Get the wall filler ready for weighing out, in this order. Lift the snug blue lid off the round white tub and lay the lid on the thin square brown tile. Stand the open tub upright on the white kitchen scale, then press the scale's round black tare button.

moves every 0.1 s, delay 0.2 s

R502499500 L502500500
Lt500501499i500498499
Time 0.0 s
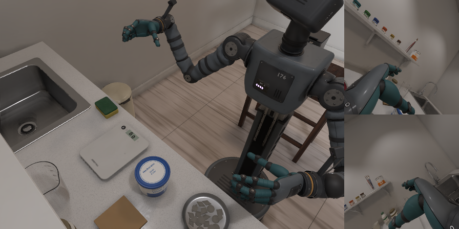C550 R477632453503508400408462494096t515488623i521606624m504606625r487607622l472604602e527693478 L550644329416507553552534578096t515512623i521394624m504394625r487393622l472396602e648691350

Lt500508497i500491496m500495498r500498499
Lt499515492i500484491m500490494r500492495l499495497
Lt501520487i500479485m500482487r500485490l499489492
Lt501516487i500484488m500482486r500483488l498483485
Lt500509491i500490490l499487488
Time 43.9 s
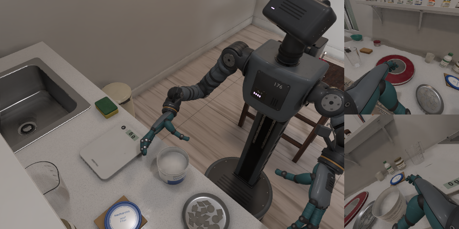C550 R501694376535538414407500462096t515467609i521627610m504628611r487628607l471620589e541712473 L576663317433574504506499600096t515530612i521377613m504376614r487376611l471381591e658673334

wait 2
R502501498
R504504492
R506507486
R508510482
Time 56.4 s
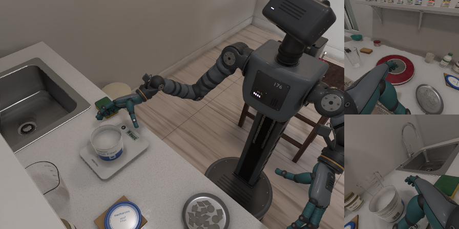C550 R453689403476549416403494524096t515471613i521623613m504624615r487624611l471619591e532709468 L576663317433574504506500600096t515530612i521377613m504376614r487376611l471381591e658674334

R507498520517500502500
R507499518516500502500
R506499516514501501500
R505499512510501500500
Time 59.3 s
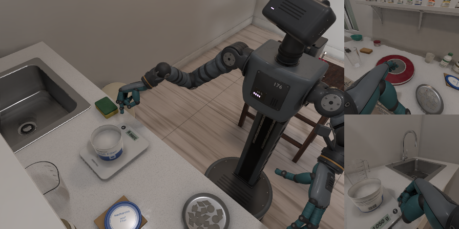C550 R457690416473576441404482520000t521545580i517549625m506544575r490540567l477539561e527703478 L576663317433574504506500600096t515530612i521377613m504376614r487376611l471381591e658674334

R496522492508493503500
R497522493507494503500
R498518496505496502500
R499515498503498501500
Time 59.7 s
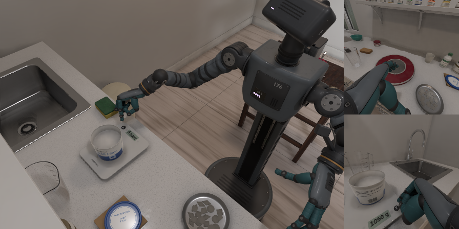C550 R455699412476581447403477509000t521544580i517548625m506544574r490540567l477539560e528703479 L576663317433574504506499600096t515530612i521377613m504376614r487376611l471381591e658674334

R500514499
R501512500
R501511501
R501507501
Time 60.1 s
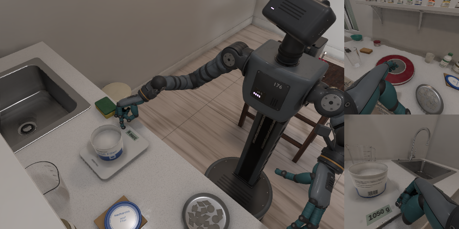C550 R455705412476582449403476506000t521544580i517548625m506544574r490540567l477539560e530704480 L576663317433574504506500600096t515530612i521377613m504376614r487376611l471381591e658674334

R501507501
hold
hold
R501499501i500501500
R500490502e492493502
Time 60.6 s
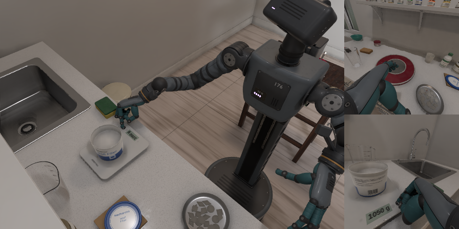C550 R455705412475582448404474507000t521544580i517547624m506544574r490540567l477539560e531705480 L576663317433574504506499600096t515530612i521377613m504376614r487376611l471381591e658674334

R498474504499501499500
R497462507497503500500
R493457513495506499500i500502501
R489457518493509498500
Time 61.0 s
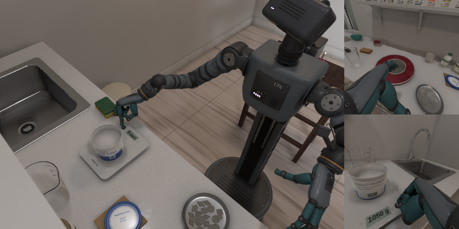C550 R454698413475582448403476508000t521544580i518546624m506544574r490540567l477539560e526701479 L575663317433574504506499600096t515530612i521377613m504376614r487376611l471381591e658673334

R487460519493510498500
R488465517494509498500
R491473513495507499500
R495482509497504499500
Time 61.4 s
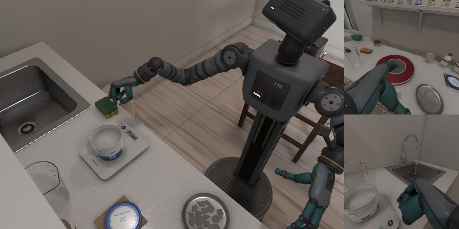C550 R448680419470577444405480523000t521544580i518548625m506544574r490540567l477539560e518694477 L576663317433574504506500600096t515530612i521377613m504376614r487376611l471381591e658673334

R498491505498502500500
hold
R501500501500500500500
R502500500
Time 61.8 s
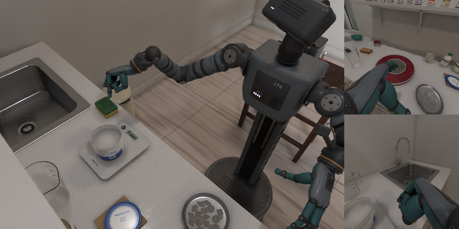C550 R446673423468575442406483529000t521544580i518548625m506544574r490540567l477539560e516692476 L576663317433574504506500600096t515530612i521377613m504376614r487376611l471381591e659673334

hold
hold
hold
hold
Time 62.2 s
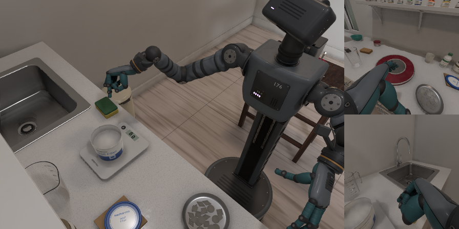C550 R446674422468575442406483529000t521544580i518548625m506544574r490540567l477539560e516692476 L576663317433574504506500600096t515530612i521377613m504376614r487376611l471381591e659673334

hold
hold
hold
hold
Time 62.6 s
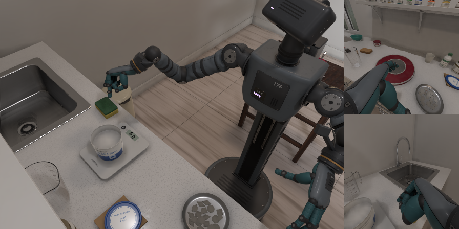C550 R446674422468575442406483529000t521544580i518548625m506544574r490540567l477539560e516692476 L576663317433574504506500600096t515530612i521377613m504376614r487376611l471381591e659673334

hold
hold
hold
hold
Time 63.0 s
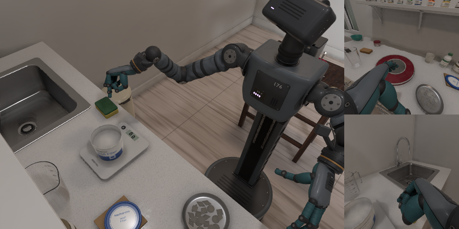C550 R446674422468575442406483529000t521544580i518548625m506544574r490540567l477539560e516692476 L576663317433574504506500600096t515530612i521377613m504376614r487376611l471381591e659673334

done
